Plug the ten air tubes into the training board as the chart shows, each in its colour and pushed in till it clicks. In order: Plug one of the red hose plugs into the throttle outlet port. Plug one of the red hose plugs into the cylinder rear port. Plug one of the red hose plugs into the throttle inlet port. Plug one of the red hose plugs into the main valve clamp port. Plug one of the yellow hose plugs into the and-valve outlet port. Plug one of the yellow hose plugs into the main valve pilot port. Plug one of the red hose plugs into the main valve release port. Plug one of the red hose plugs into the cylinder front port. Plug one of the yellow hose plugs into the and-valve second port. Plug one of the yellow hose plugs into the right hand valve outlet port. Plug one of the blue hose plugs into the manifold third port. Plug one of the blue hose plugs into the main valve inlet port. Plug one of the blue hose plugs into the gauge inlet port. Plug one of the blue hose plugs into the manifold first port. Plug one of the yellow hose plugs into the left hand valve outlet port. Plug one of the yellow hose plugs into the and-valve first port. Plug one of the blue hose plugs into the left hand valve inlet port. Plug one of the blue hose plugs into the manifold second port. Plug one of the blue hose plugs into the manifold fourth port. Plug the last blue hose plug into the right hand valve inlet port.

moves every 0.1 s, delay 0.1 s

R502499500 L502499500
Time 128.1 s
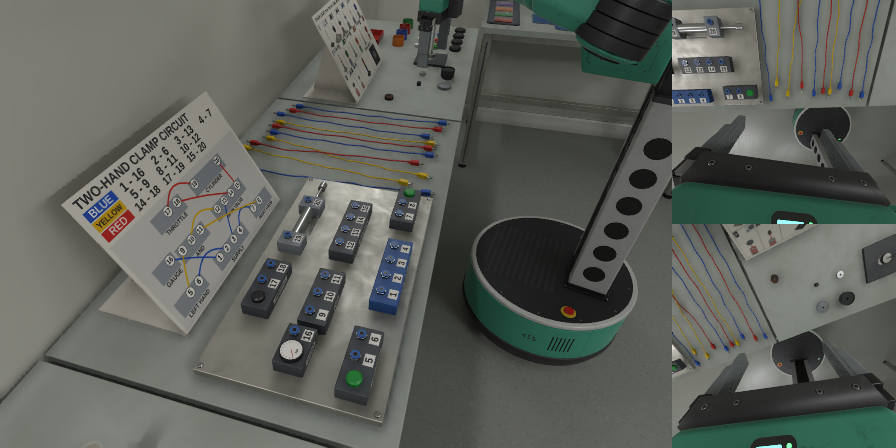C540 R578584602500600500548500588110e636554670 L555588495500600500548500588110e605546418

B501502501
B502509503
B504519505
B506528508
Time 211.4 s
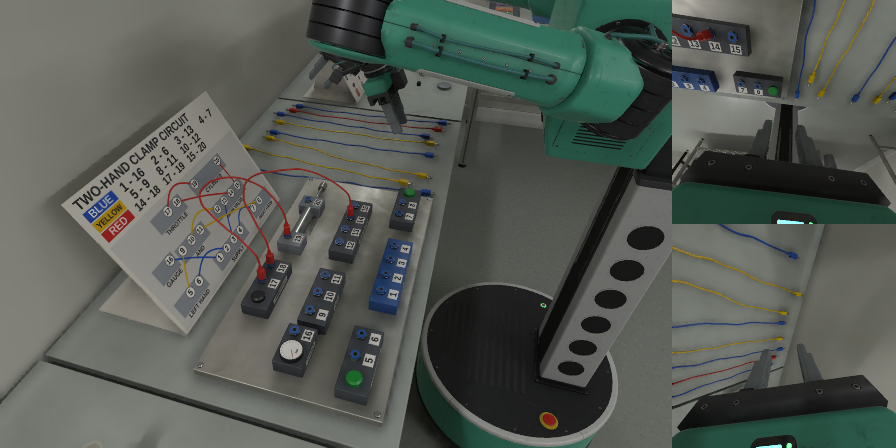C540 R489619538439575524421443476038e579567598 L539621476542590486533499594035e509540397

R485498502513487499500 L510516511497499492500
R485497502513487500500 L509516510497499492500
R485498502513487500500 L508517509498499492500e496521517
R485498503514487499503 L507518509498499492500e497521516
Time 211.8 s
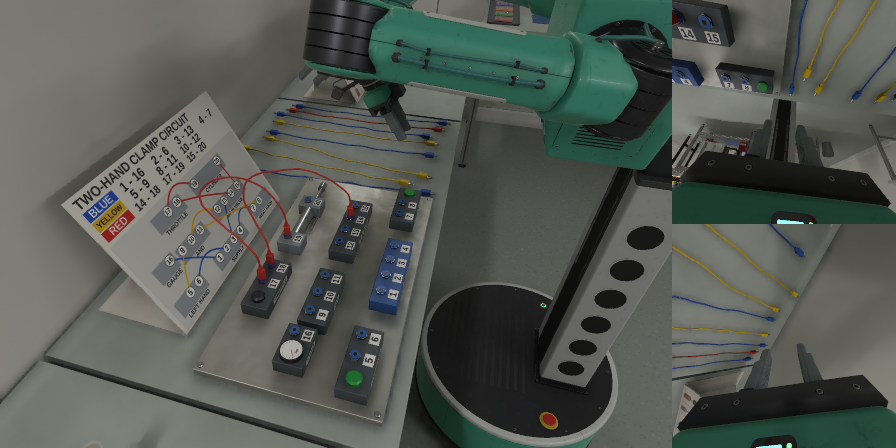C540 R483618539435571526427451451038e576563596 L543628481552583483532499595035e507548404

R485497502514487499500 L506518508497499492500
R485498503513487499497 L506518507497499492504
R485496502513487499500 L505518508498499492500
R486498502513487499500 L505518507498500492500
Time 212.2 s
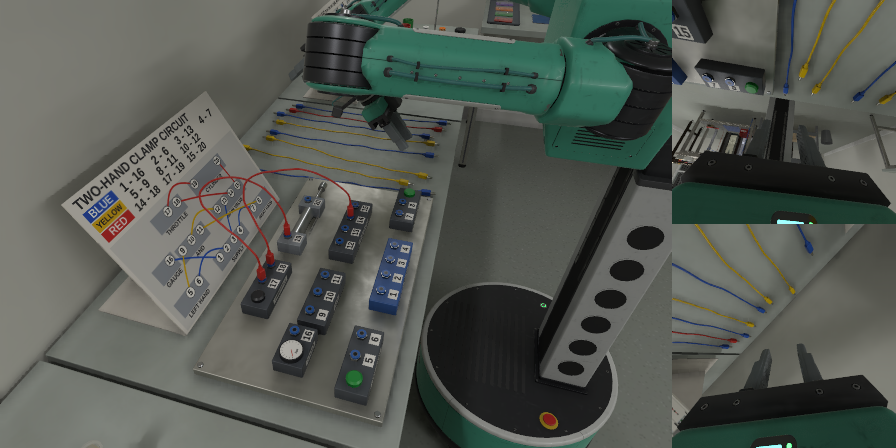C540 R476618540431567527438464430038e574560593 L545636485562576481530499595039e506558410

R486498501513487500500 L505519506498500492500
R485499502513487500500 L505520506498499493500
R485499502514487499500 L504520505497499493500e502522513
R485499503514487499505 L504520504497499494500
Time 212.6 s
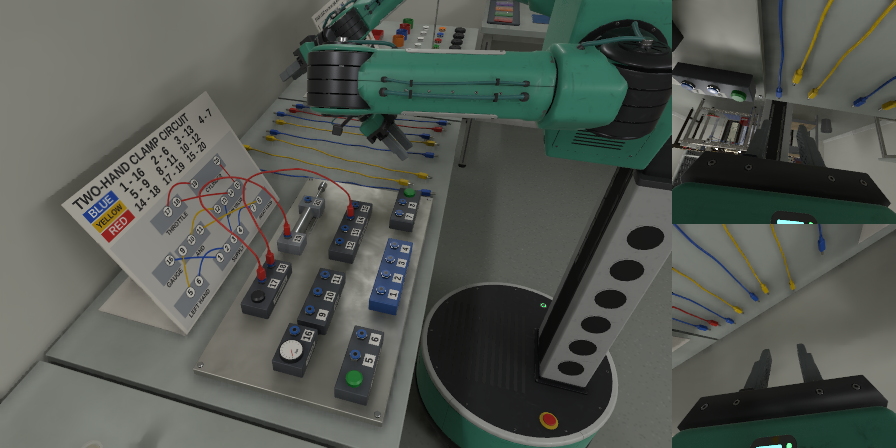C540 R469618541427563526452480414038e572558591 L546645487571567478530499595039e506568415

R485498502513487499500 L503520503498499494500
R486498501512488499500 L503520502498499494504
R488498500510490500497 L503516502499500495500
R492499500508492500500 L503512501499500496497
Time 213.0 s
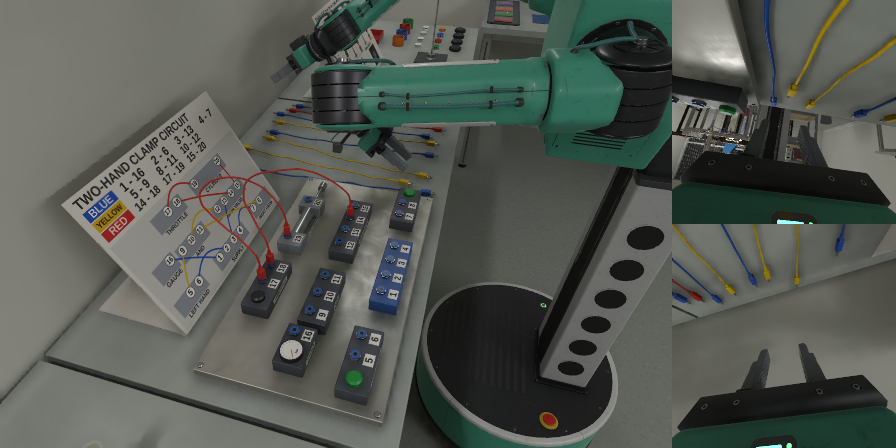C540 R463617542423560524468496405040e570555589 L547653489576560477529500596043e507577418

R496499500
hold
L501499499
hold
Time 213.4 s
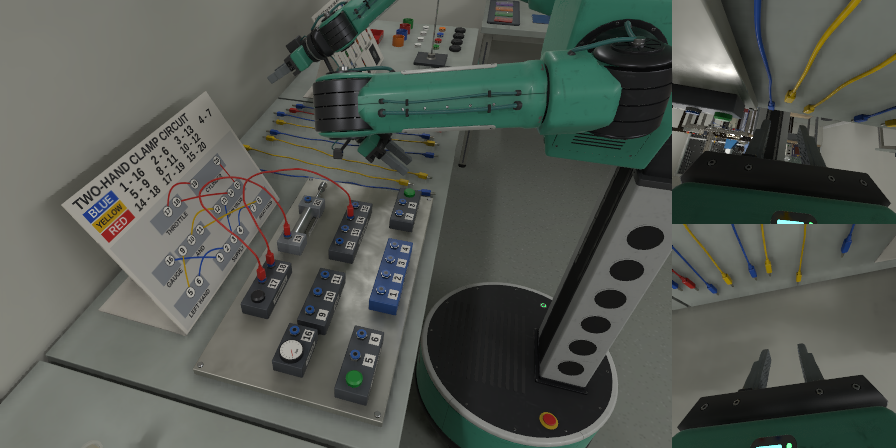C540 R462617542422559523471500404040e570555589 L547654489577559477529500596040e508579419

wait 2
L500502499500502500483
L500504500500504500500
L501507501500505500500
L501508501500505500500
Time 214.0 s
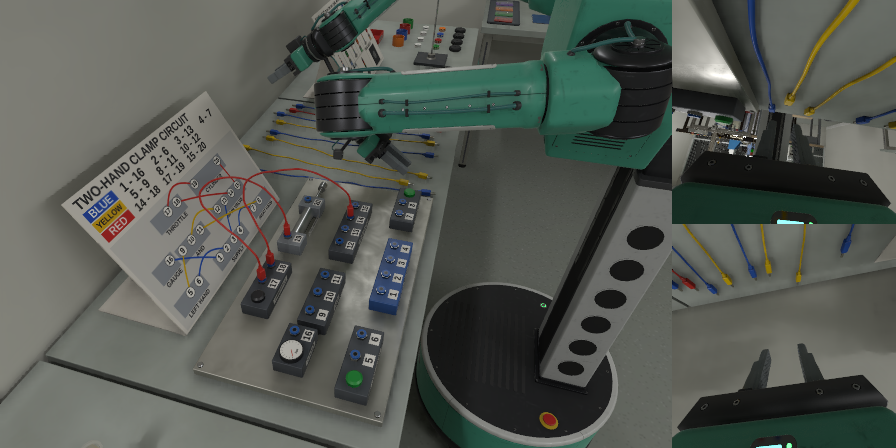C540 R462618542423559523471500404040e570555589 L547656489576559473533500594023e508580422

L501510500500505500500e504505513
L501511499500504501500
L501512499
L501512499
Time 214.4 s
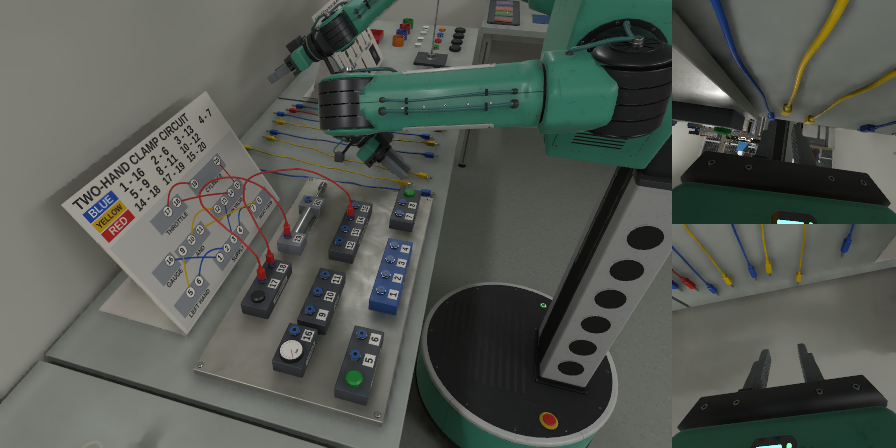C540 R462617542423559523471500404040e570555589 L547660490575559469538500593023e509581425

L500511499500500500500
L500508499
L501506499
L501504500
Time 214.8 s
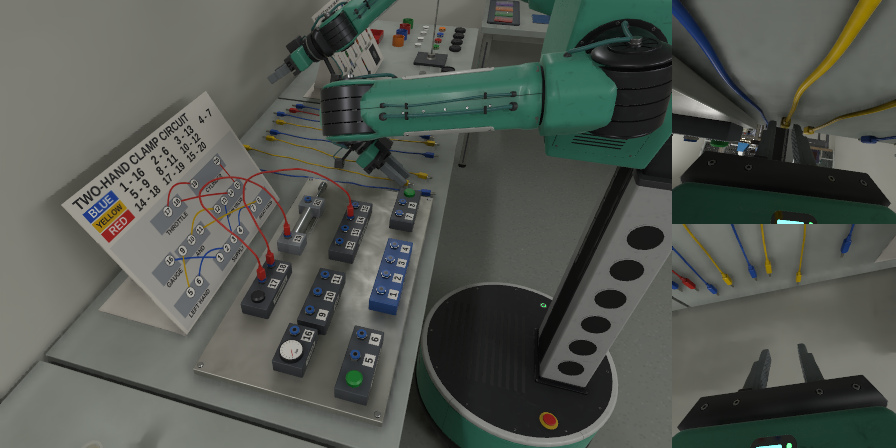C540 R462618542423559523471500404040e570555589 L547665489575559469538500592023e511585426

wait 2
L501499499
hold
L501499499500500500477
hold
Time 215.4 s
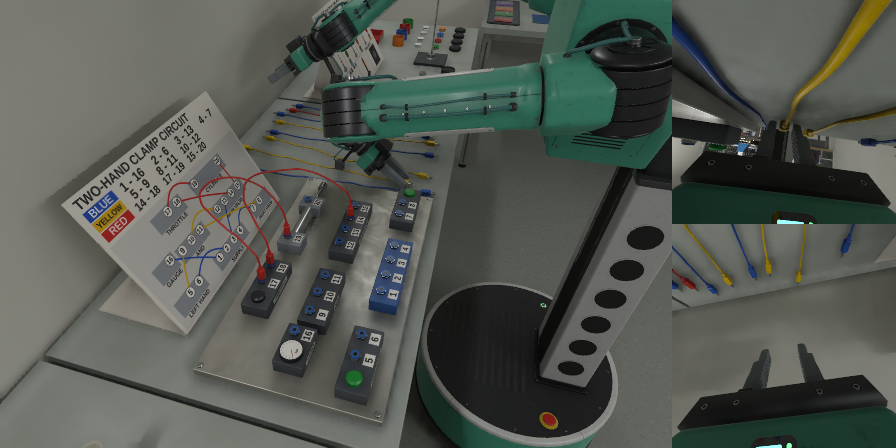C540 R462618542423559523471500404040e570555589 L547666490575559469538500593022e511586426

hold
hold
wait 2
L502492498501500503500
L503484498503500506500
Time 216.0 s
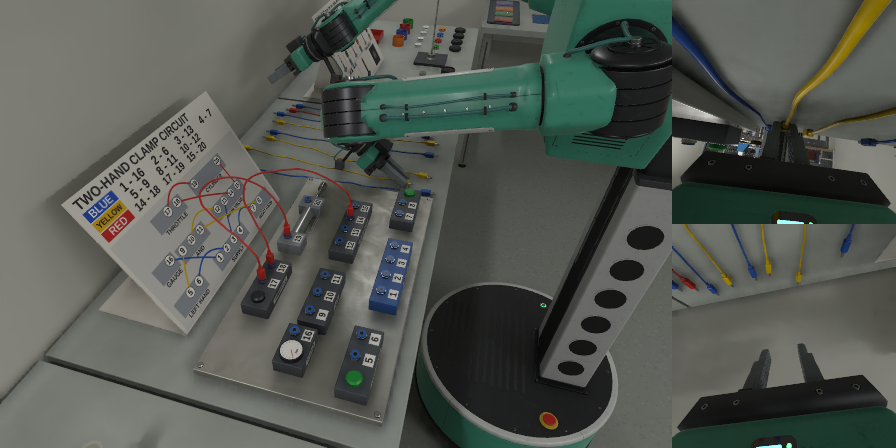C540 R462618542423559523471500404040e570555589 L547666490575559469538500593012e510585426

L504478497505501510500e493471490
L504478495506501512500e493466489
L503482495506501514500
R501500499 L503488495506500515500
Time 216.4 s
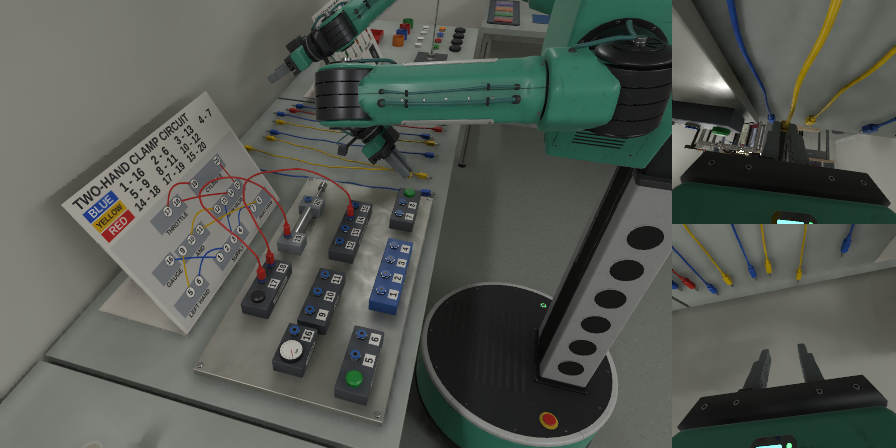C540 R462617542422559523471500404040e570555589 L549657488564572473539499592012e507571421

R499505496 L503490495507500515500
R496513493501501500505 L503491495507501515500
R492523490501502500500 L502492495507501515500
R489530489500503500500e482518480 L501493495507501515500
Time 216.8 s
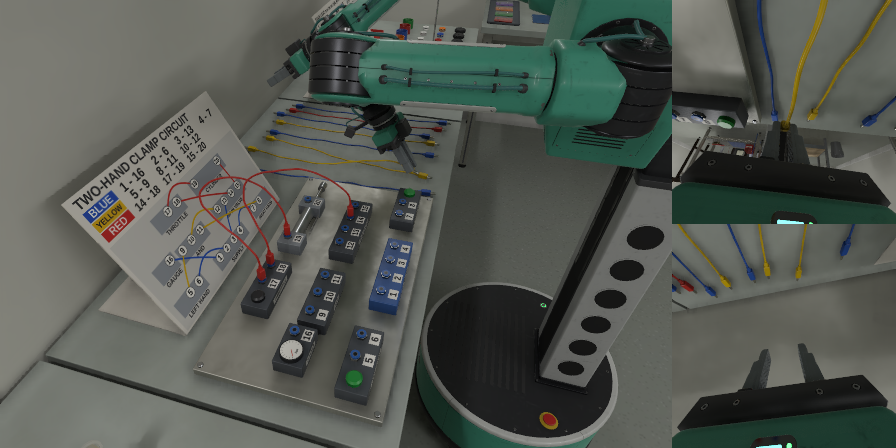C540 R460621541423559524470500404045e567558586 L550654487547586480540499592012e507560418

R489534488500503500500 L501494495506500515500e502472499
R489533487500503500500 L501495496506500514500e504471503
R489533488500503500500 L501495496507501515500e505472504
R490534488500503500500 L501497496507501515500
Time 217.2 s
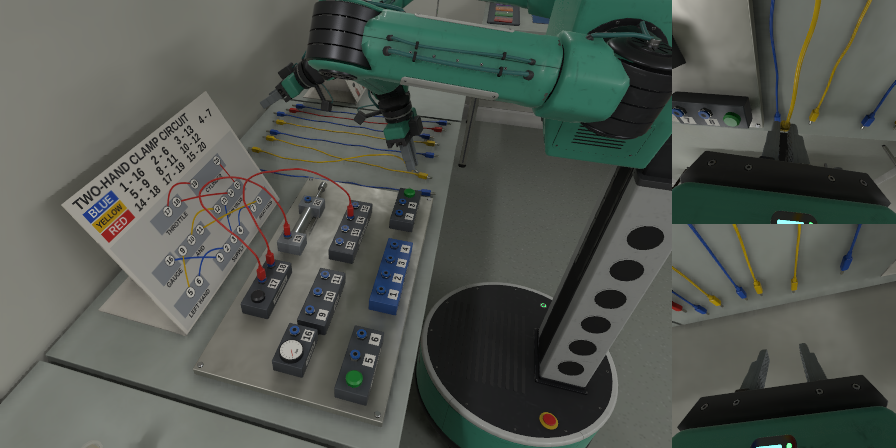C540 R455636536424559527466500406045e560567577 L550652485527596489540499591012e508548418

R489531488500503501500 L500497496507501515500
R490531487 L500498496506501515500
R493525489500502500500 L500498497505500512500
R496517492 L500499499504500509500
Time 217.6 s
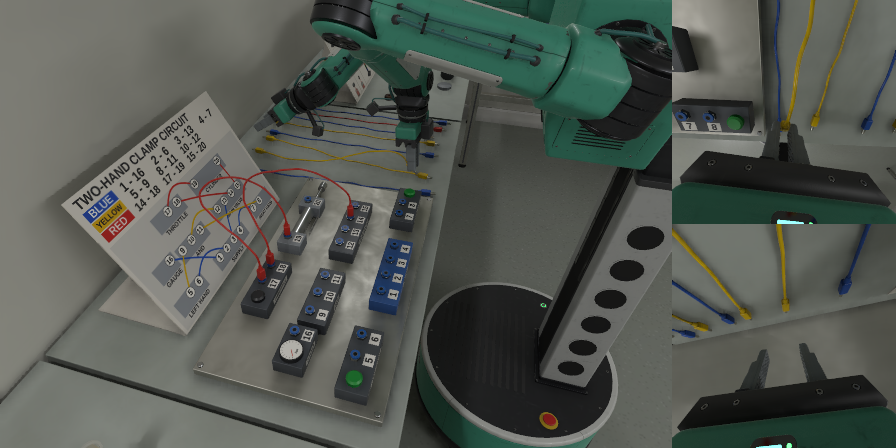C540 R450650531425559530463500407045e555577568 L549651484506600498542500591012e511539421

R499509495 L500500499
hold
R501499500
hold
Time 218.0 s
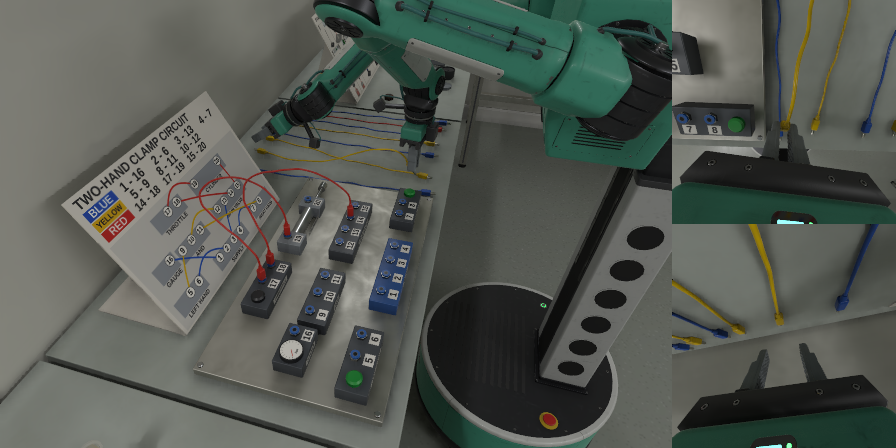C540 R450653530425559531462500408045e554579566 L549651483500600500542500591012e511538422

hold
hold
R501498500
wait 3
R500501500500501500478
R499503500500502501500
R499507499500503501500
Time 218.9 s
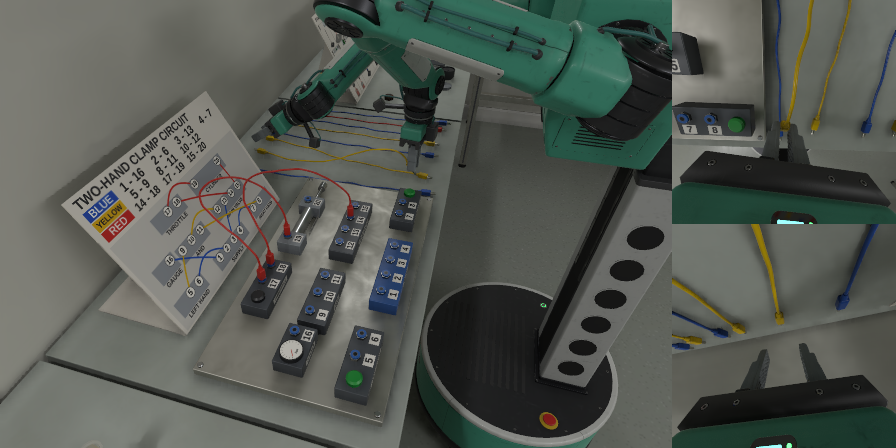C540 R449653530426559531461500408024e554579566 L549651483500600500542500591012e511538422

R500509499
R500511500501502500500
R500512501
R501514500500501500500
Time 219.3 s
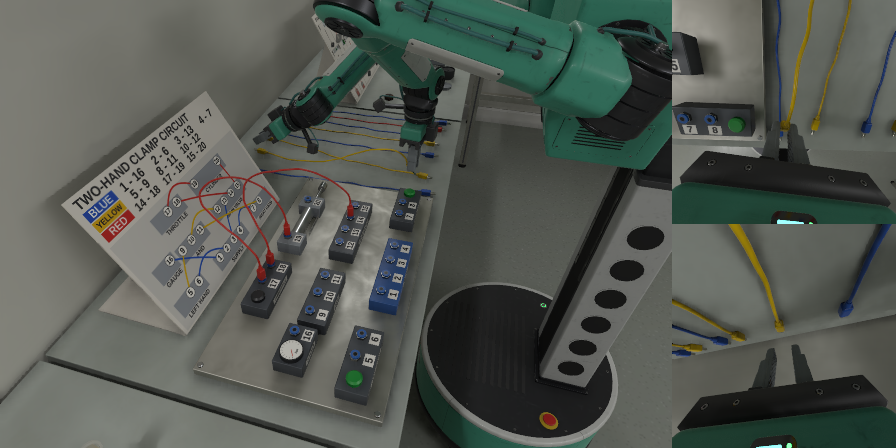C540 R449658530426558534458501409023e553583563 L549651483500600500542500591012e511538422

R501513500
R501510499
R501508499
R501506499
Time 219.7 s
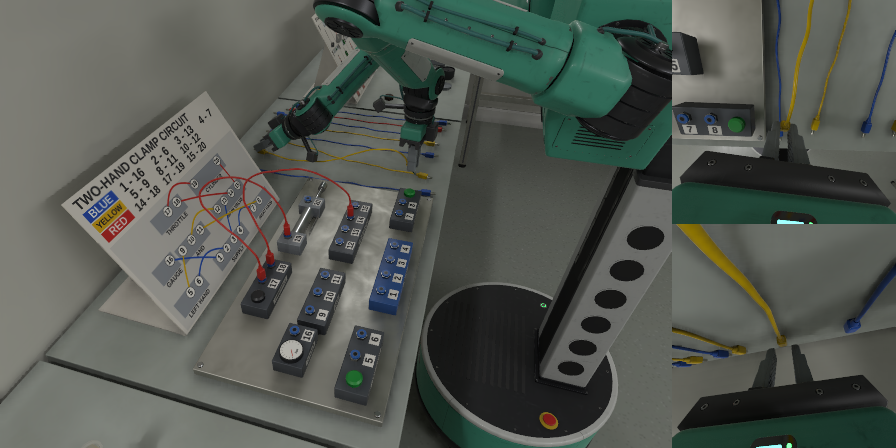C540 R448663530427559534458500409023e554586561 L549651483500600500542500591012e511538422

R501504499
hold
hold
hold
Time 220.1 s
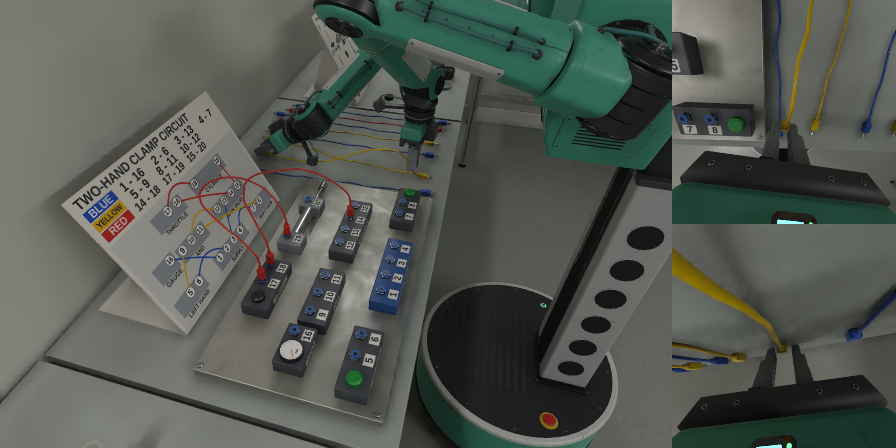C540 R449665530427559534458500409023e554587561 L549651483500600500542500591012e511538422

R501499500500500500477
hold
hold
hold
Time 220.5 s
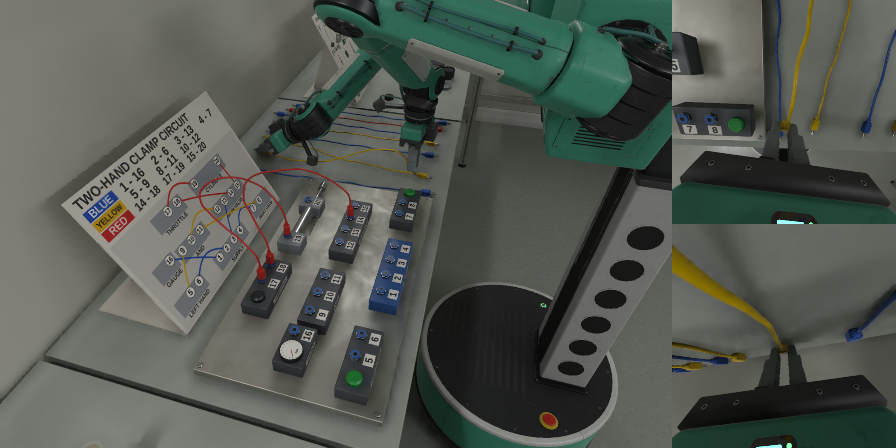C540 R449665530427559534458500409012e554587561 L549651483500600500542500591012e511538422

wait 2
R505490499499501500500
R509480497498502501500
R514469496495505502500e502482512
R518465496493507502500 L501498499500500501500
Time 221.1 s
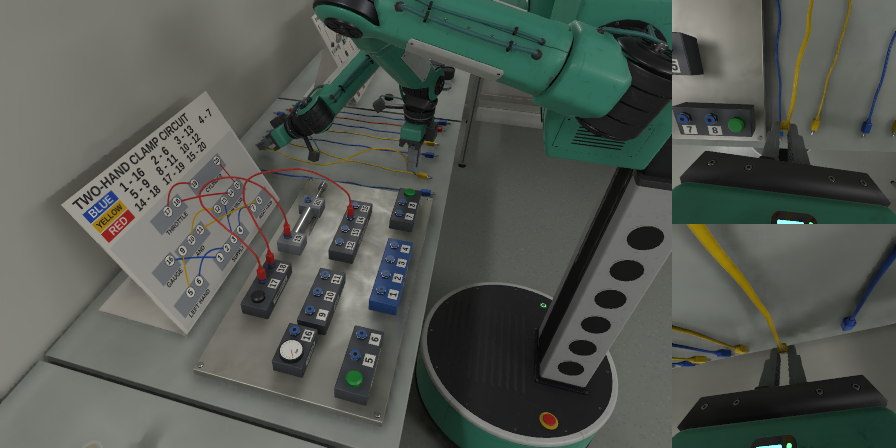C540 R452658529427559535455496411012e554583564 L549651483500600500542500591012e511538422

R518462497490510502500 L499496499501500502500
R519464497488512502500 L496494498501501502500
R518465498488513503500 L491491498502501503500e502490493
R518466498488513503500 L488488497502501504500
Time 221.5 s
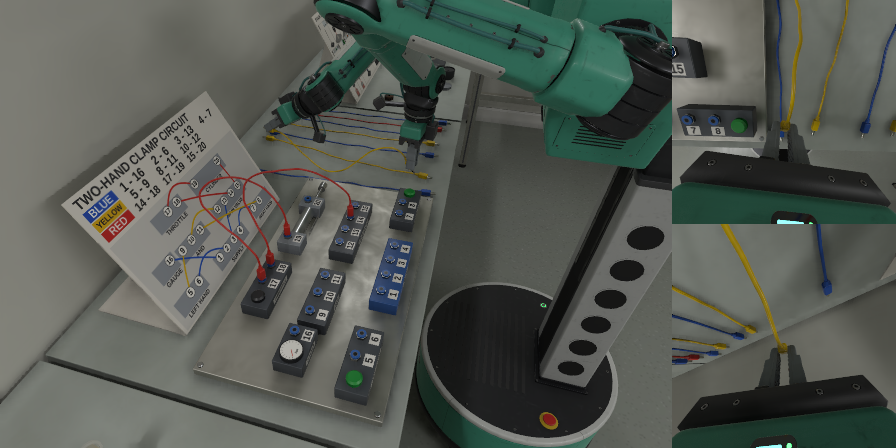C540 R459644528430562536442481421012e557576571 L547649483498600502543499590012e512535420

R517467500487513503500 L486486496503502505500
R517468502487513503500 L486486495503502505500
R517470503487513503500 L486486495503502505500
R518470503487514503500e507491511 L486487496502502505500
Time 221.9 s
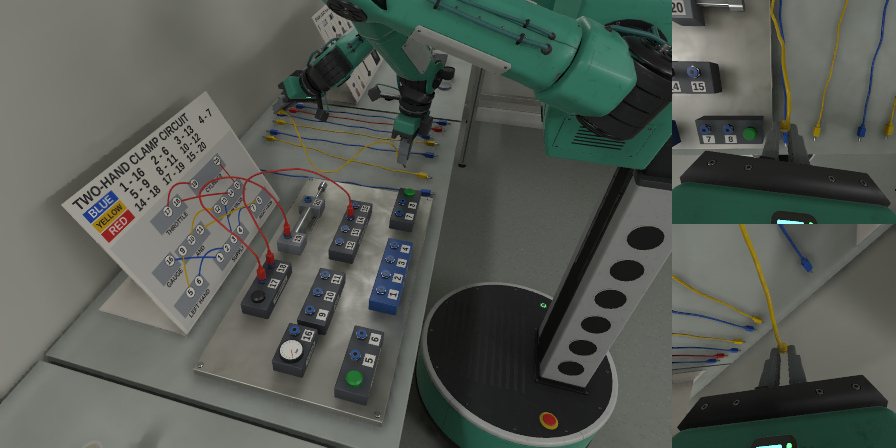C540 R466631528435566537430465438012e561573577 L541643481491599506545499589012e513529415

R518472503488513503500 L485487496502502505500
R517475504488513503500 L485487496503501505500
R517480504487513503500 L486487495503501505500
R517481503487513503500 L486486495503502505500
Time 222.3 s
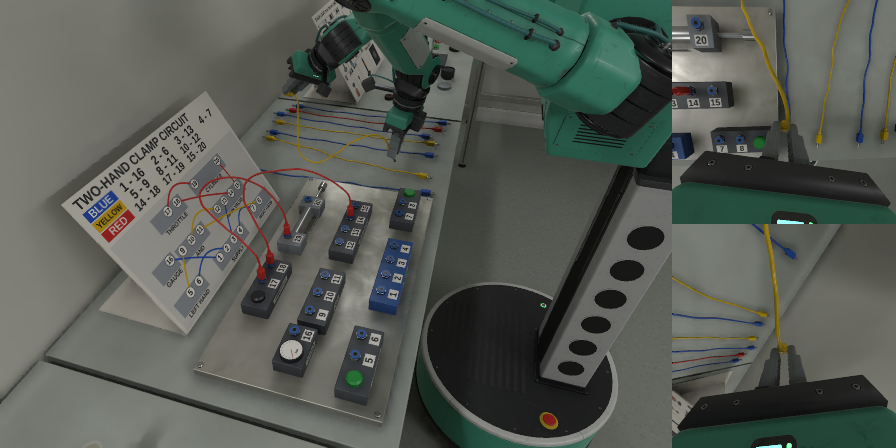C540 R473620530438570536422452460012e564571583 L534638480484598510547499588012e514525409

R517484502487513503500 L486485496503502505500
R516487502488513503500 L486486496503502505500
R516490501488513503500 L486486496503501505500
R516492500487513503500 L486486496502501505500e501499481
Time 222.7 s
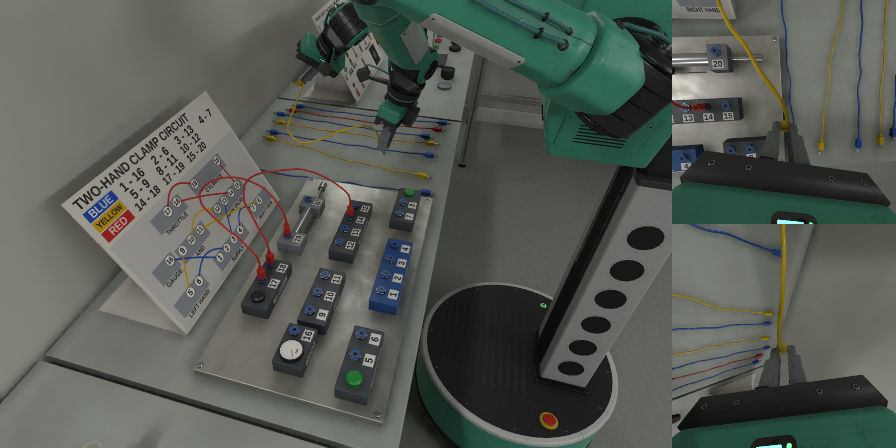C540 R480615531442574534419443485012e567572586 L528632478478596515550498587012e515521402

R516493499487513503500e506505506 L486486496502502505500e498506477
R516494499487513503500 L486487496503502505500
R516493499488513503500 L486487496503502505500
R517496500487512502500 L486486497503502505500
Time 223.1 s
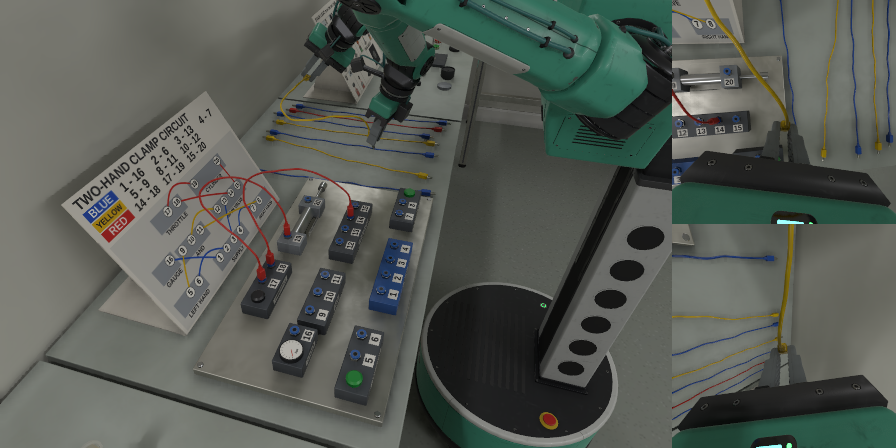C540 R486613531445578531421439511012e570574589 L522627477472594519552498585012e515522394

R516495500487512503500 L486486497503502505500
R516495500487513503500 L487487496503501504500
R515495499488513503500 L487487496502501505500
R515496499488513503500 L486486496503501505500
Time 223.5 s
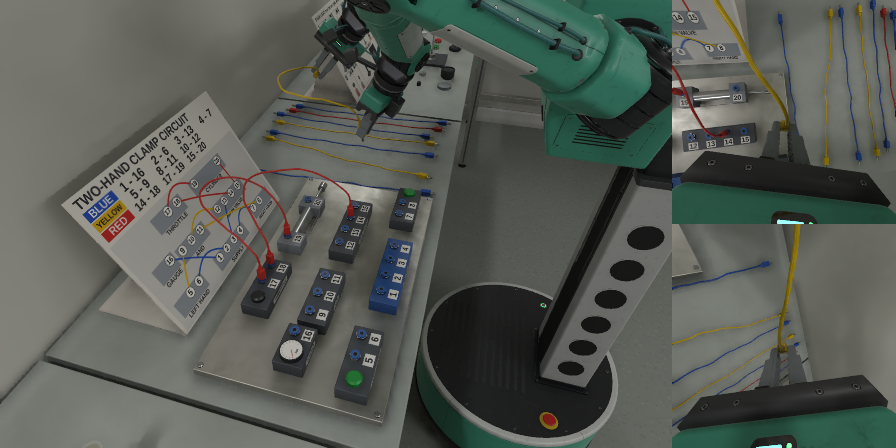C540 R492611531447581526428441536012e574578592 L516622475466591523554499584012e517520387

R515496500487513503500 L486486497503502505500e502504481
R515496499487513503500 L486485497503502505500e499511478
R514496499487513503500 L487486496503502505500e500509480
R514496499488513503500 L487486495503502505500e503503483
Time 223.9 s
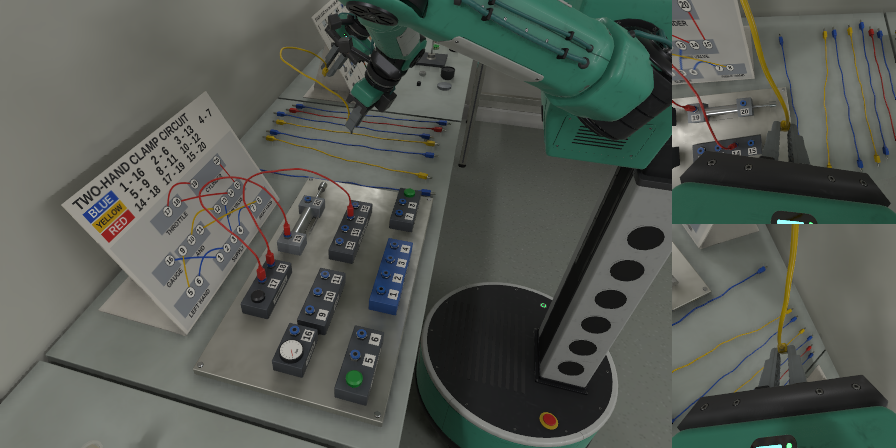C540 R498609531447582521440447560012e578581595 L510616474460587528556499583012e518522379

R514496499488512503500 L487486496503502505500
R515496499487512503500 L487486496502501505500
R514496499487513503500 L486486496502501505500
R514497499487513503500e509507505 L486486497503501505500
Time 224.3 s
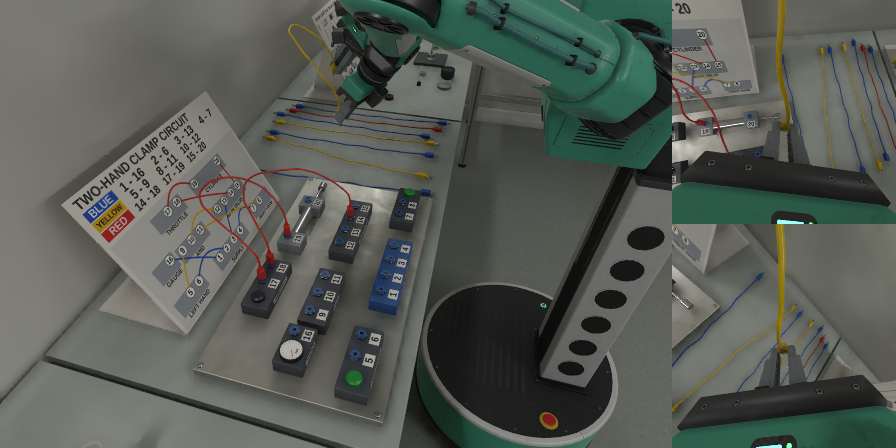C540 R504608530447584515455457578012e582585597 L504611472455584532558500581012e520521373

R513497499487513503500 L489488497503501504500
R513497500487513503500 L493491498502501503500
R514497500488513503500 L497494499
R514497500488513503500
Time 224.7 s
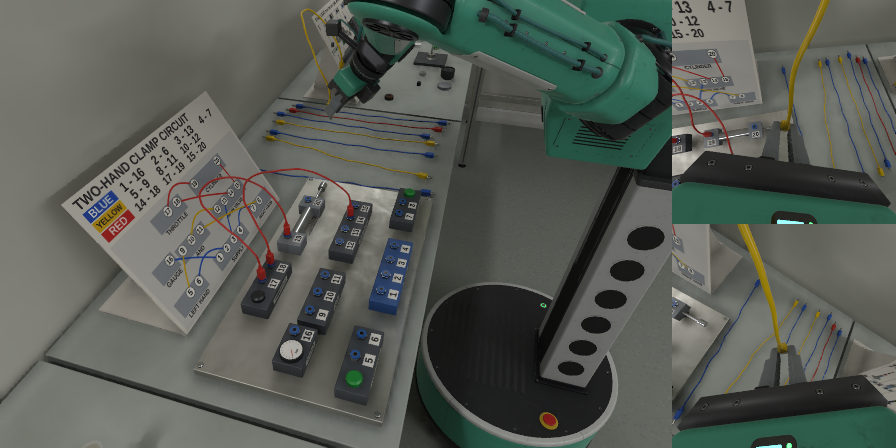C540 R509607530446583510473472592012e586589600 L500607471452581535559500580012e521521369

R513497500487513503500 L501499500
R512498499487512503500
R512499499487512503500
R512499499488512503500
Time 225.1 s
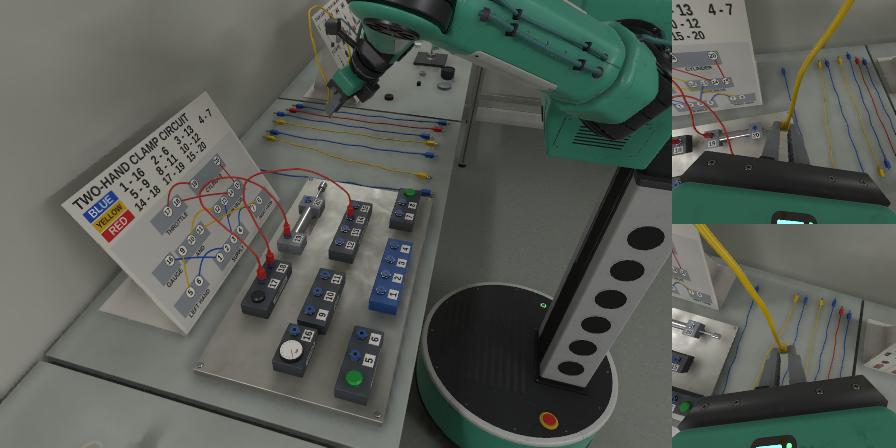C540 R514607530443582504491489599012e591593602 L500607472452581535559500580012e521521369

R510499498490510503500
R508499498493508502500
R504499499496504501500
hold
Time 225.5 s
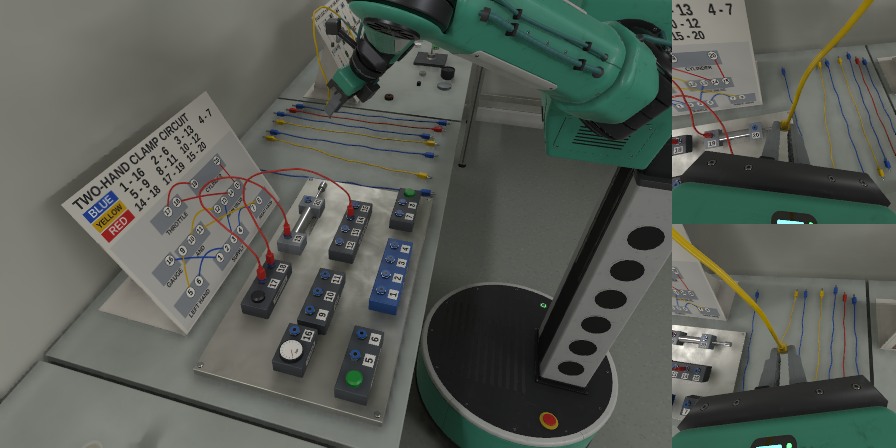C540 R517607530441581502503500600012e594596602 L500607472452581535559500580012e521521369

R501499499
hold
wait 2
B499502500
B497509500
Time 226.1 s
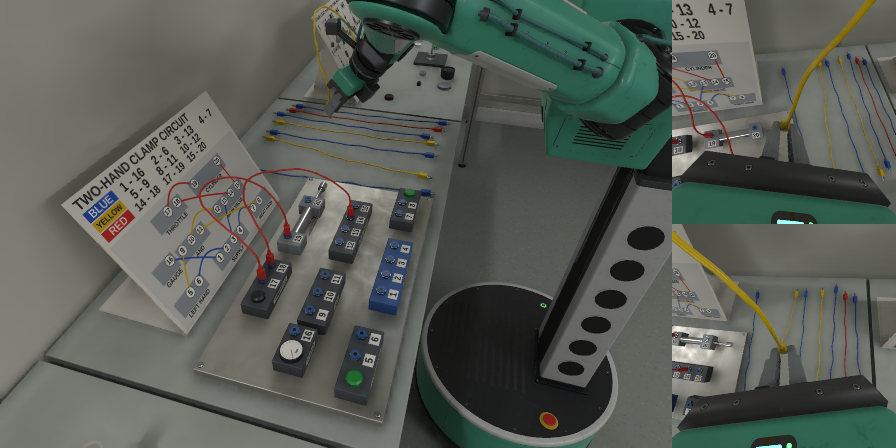C540 R517607530441581501503500600012e594596602 L500607472452581535559500580012e521521369

B495520500
B492531500
B489541500
B486549501
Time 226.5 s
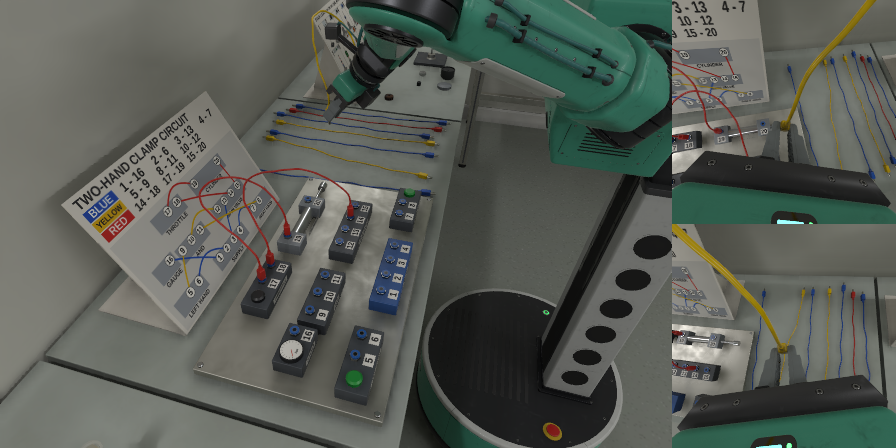C540 R516607518441581501502500600012e593596590 L499607460452581535559500581012e521522356

B484557501
B483562501
B482565500
B482567500
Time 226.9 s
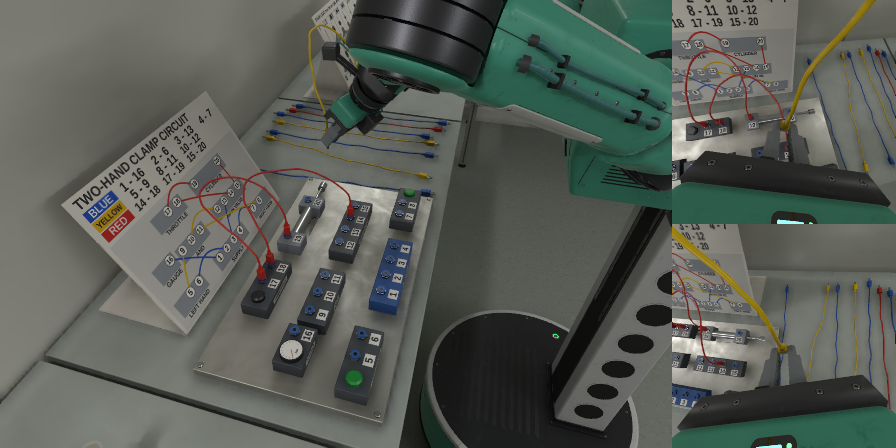C540 R516607491441581501502500600012e592596564 L499607433452581535559500581012e520521330

B482567501
B482565501
B483562501
B485556500
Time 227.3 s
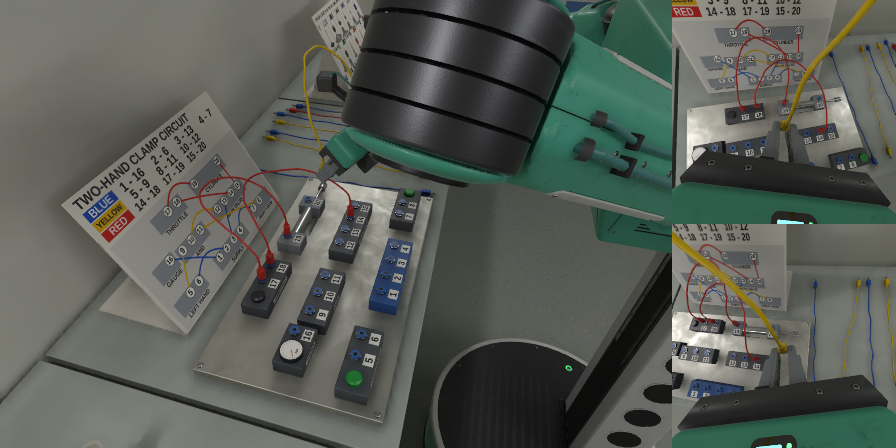C540 R514607462441581501502500600012e591596536 L498607404452580535559500581012e519521302

B487549500
B489540501
B491531501
B494519500
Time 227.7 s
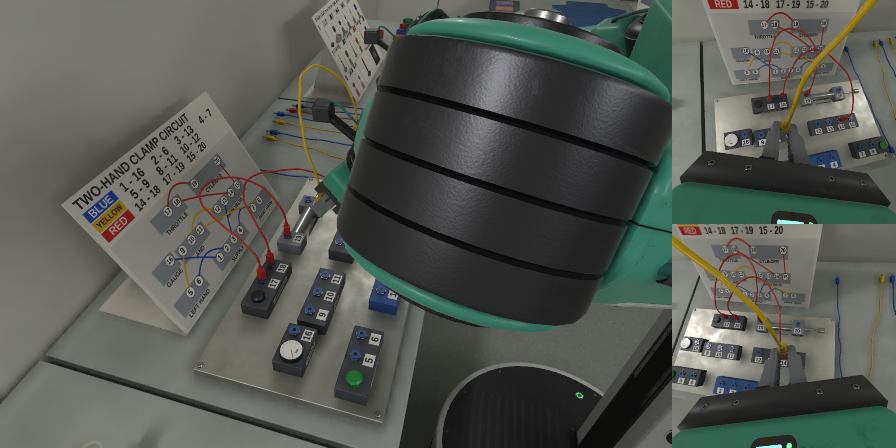C540 R513606445441581501502500600012e591596521 L497607387452580535559500581012e519521287

B497509500
hold
hold
R501499500
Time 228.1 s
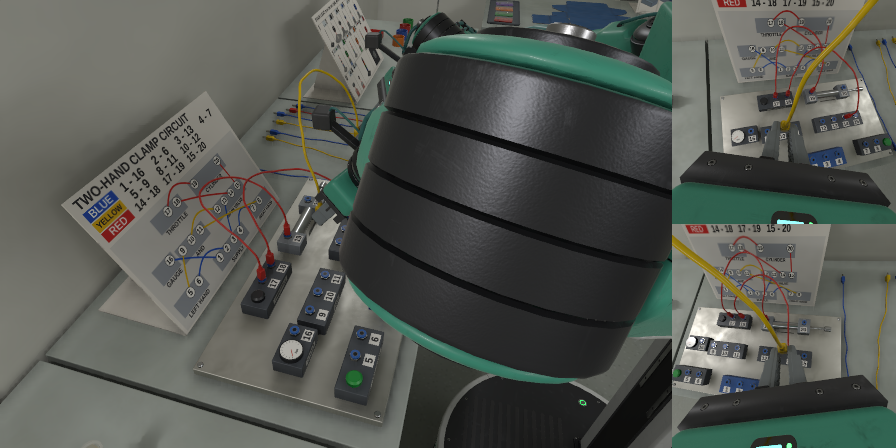C540 R514607442441581501502500600012e591596515 L497607384452581535559500581012e519521282

hold
hold
hold
hold
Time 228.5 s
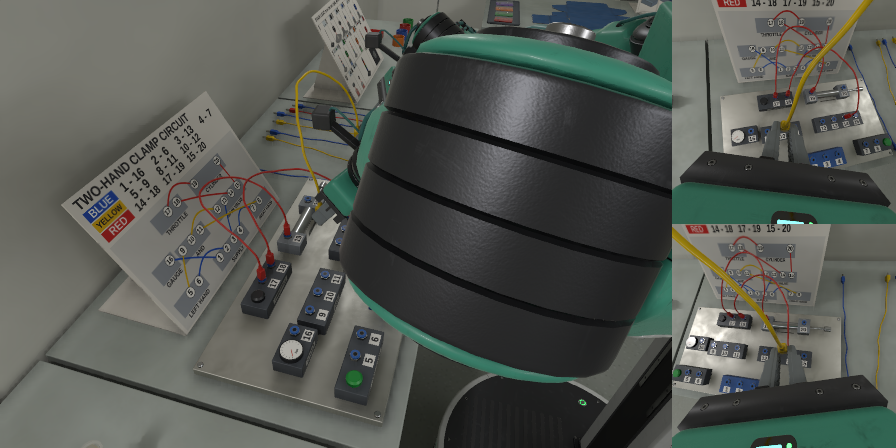C540 R514606442441581501502500600012e591596515 L497607384452580535559500581012e519521281

hold
hold
R502502498 L500507501
R502506497 L499516503
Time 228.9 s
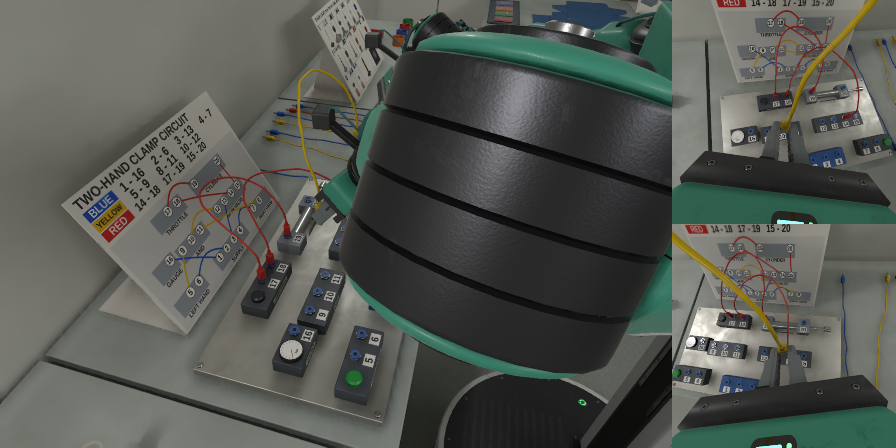C540 R514607442441581501502500600012e591596515 L497608384452580535559500581012e518522282

R502512496 L497527505
R503515496 L496533506e486521515
R503516495 L497538506e485525516
R503516494 L498539506500501500500
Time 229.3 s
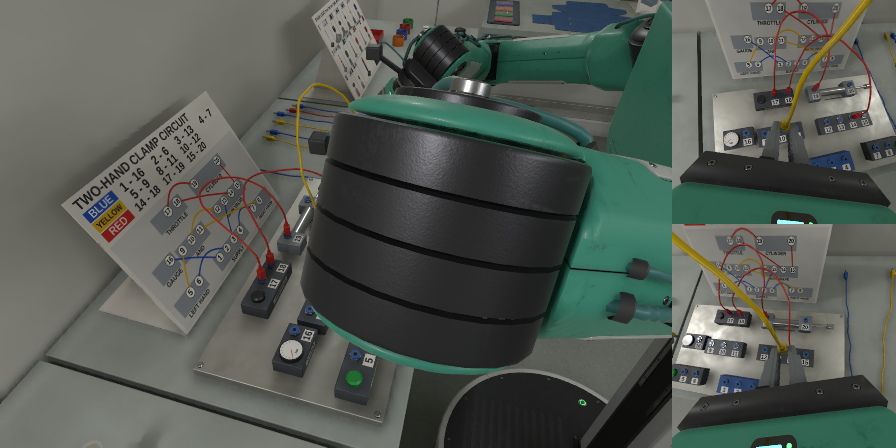C540 R514613440441581501502500600012e592599515 L495621387452581535559500581012e513530287

R503515493 L498539505e485541507
R503515493500501500500 L498538503e487544503
R503515494 L499538501e490538504
R503515494 L500537500e492531507
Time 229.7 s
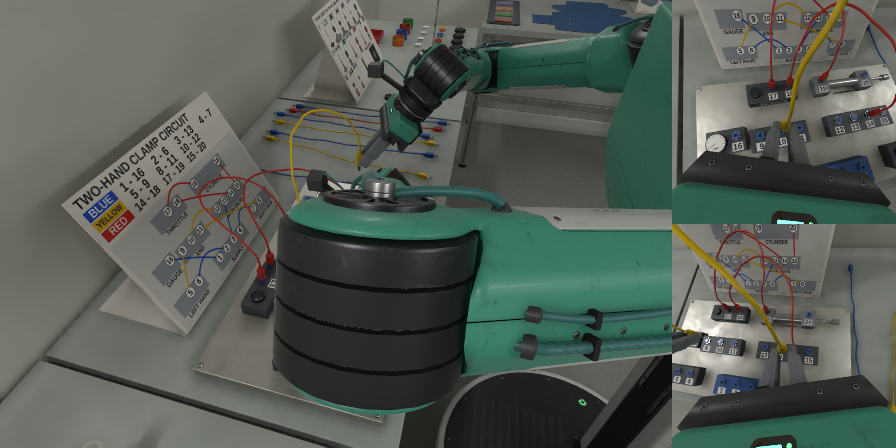C540 R515620438441581502503500600012e592603513 L494638388453581535560500580012e508546290

R503512496 L501531500
R502509497 L501522500
L501512499
R501501499
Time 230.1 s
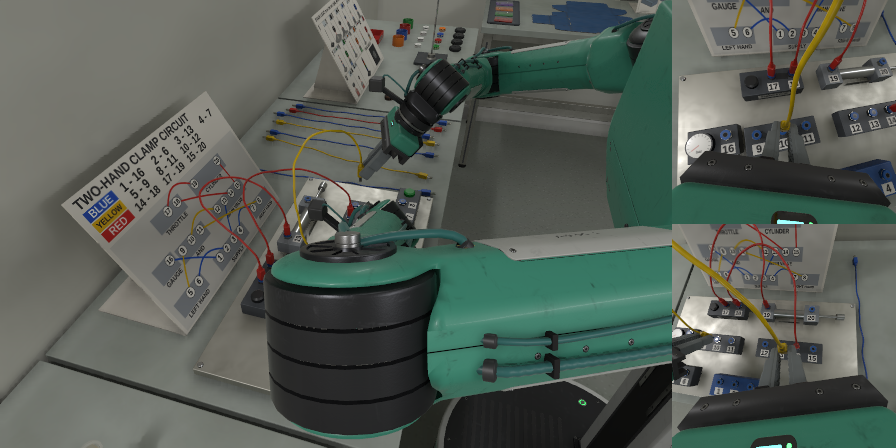C540 R516624437442581502503500600012e593605512 L494648388452581535560500580012e506555291

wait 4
L501499500
hold
L502500500
L502501500
L502502500
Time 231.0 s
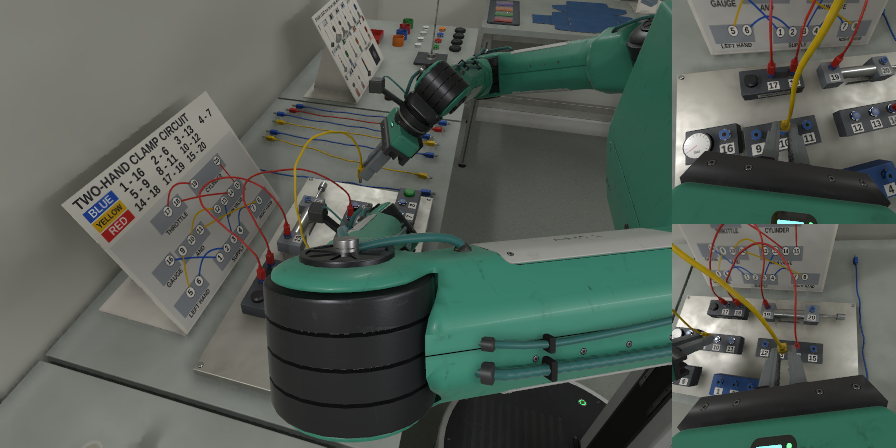C540 R516624437441581502503500600012e593605512 L494648389453581535560500580012e506555292

L501503500
L500505500
L500505500
L500505500
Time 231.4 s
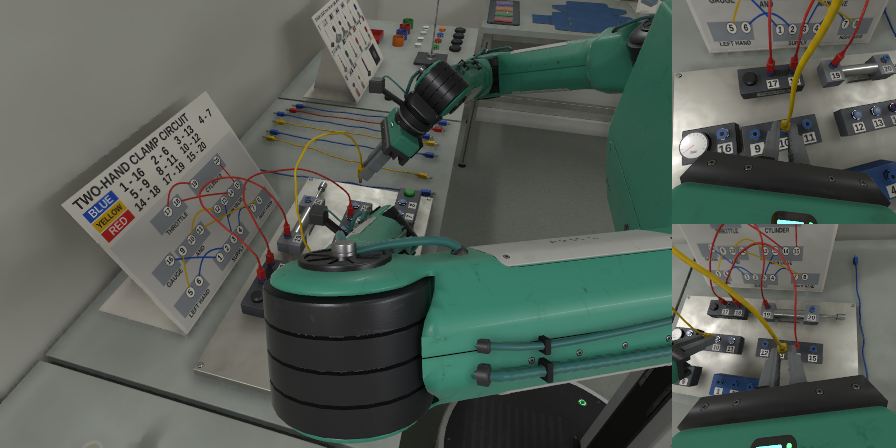C540 R516624437441581502503500600012e593605512 L494650389453581535560500580012e506557292

L501505500
L500506501
L500507501
L500507501
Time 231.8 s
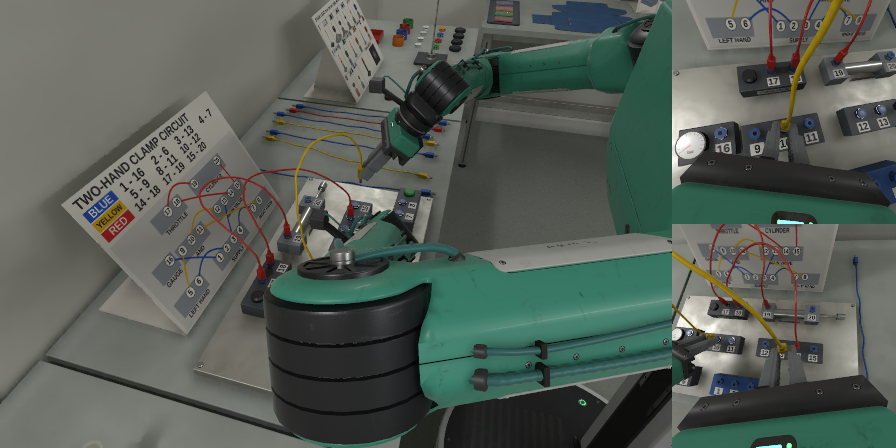C540 R516624437441581502503500600012e593605512 L494652388452581535559500580012e505558292

L500508501e499503504
L500510501
L500509501
R501499500 L501509501
